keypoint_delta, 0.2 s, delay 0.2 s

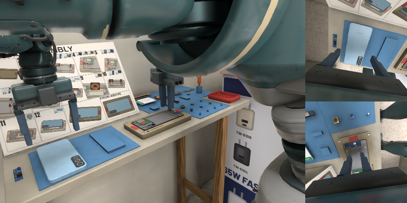R 35 218 623, 0 100 0, 61 0 -79, 26. L -244 197 414, 0 100 0, 80 0 61, 92. Base. Camera 271, -2 31 95, 100 6 0

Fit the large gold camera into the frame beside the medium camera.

R536503548500499501500499501 L500500500
